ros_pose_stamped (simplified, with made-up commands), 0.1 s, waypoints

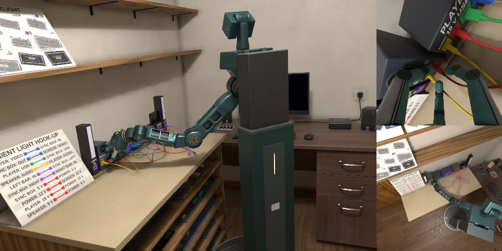R 374 621 893, 44 42 -79, -59 -53 -61, 30, tips 0 -22 153, 18 11 152, -23 13 153. Base. Camera -1233 844 1426, 89 -38 -25, -41 -91 -9
pose: {position: {x: 0.3737, y: 0.6214, z: 0.8930}, orientation: {x: -0.867, y: 0.380, z: -0.123, w: 0.297}}
gripper: {position: 0.0300}
thumb: {thumb_x: 0.0000, thumb_y: -0.0219, thumb_z: 0.1525}
index: {index_x: 0.0184, index_y: 0.0106, index_z: 0.1520}
middle: {middle_x: -0.0231, middle_y: 0.0133, middle_z: 0.1533}
base: {forward: 0.0000, left: 0.0000, turn_left: 0.000}

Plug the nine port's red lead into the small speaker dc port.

pose: {position: {x: 0.3516, y: 0.6055, z: 0.9253}, orientation: {x: -0.836, y: 0.373, z: -0.110, w: 0.388}}
gripper: {position: 0.0294}
thumb: {thumb_x: 0.0000, thumb_y: -0.0209, thumb_z: 0.1525}
index: {index_x: 0.0192, index_y: 0.0110, index_z: 0.1524}
middle: {middle_x: -0.0211, middle_y: 0.0124, middle_z: 0.1533}
